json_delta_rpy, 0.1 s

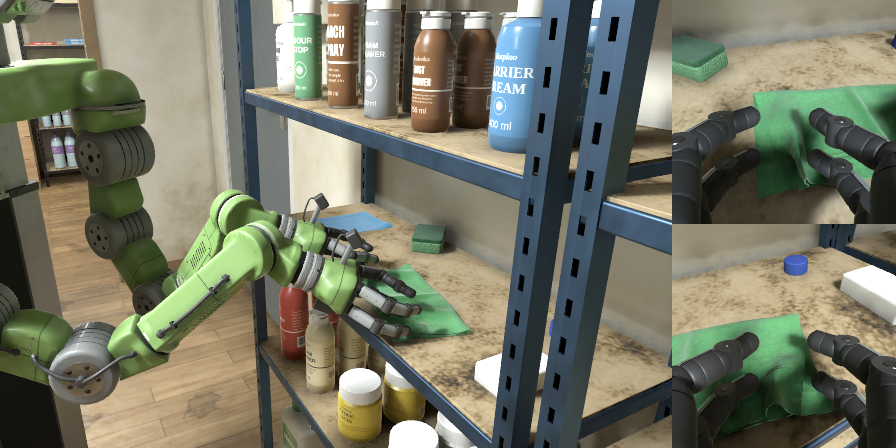R 692 75 35, 87 28 -40, 31 -95 -1, 36, tips 18 -26 146, 18 26 147, -18 30 147, -18 -29 147. L 585 232 38, 82 39 -41, 43 -90 0, 36, tips 18 26 147, 18 -26 147, -18 -26 146, -18 27 147. Camera 818 -678 452, -28 90 -34, 95 30 0

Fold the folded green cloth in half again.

{"right": {"position": {"x": -0.6, "y": 5.3, "z": 1.6}, "rotation": {"roll": 1.1, "pitch": 0.3, "yaw": 0.2}}, "left": {"position": {"x": 8.8, "y": -2.7, "z": 1.9}, "rotation": {"roll": -0.9, "pitch": -0.6, "yaw": -0.9}, "grip": 0.28}}
